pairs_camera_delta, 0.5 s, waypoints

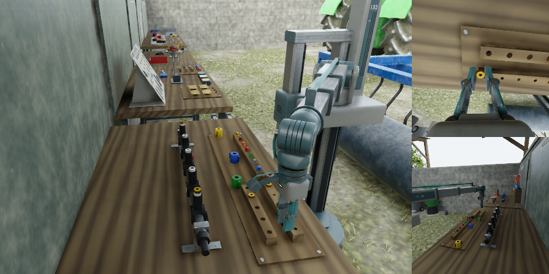R 195 206 712, 1 91 41, -28 -40 87, 17. Camera 568, -1 -91 -41

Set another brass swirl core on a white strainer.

position x=-123 y=-116 z=+45 rotation rx=+0.3 ry=+24.0 rz=+10.7 grip=-4
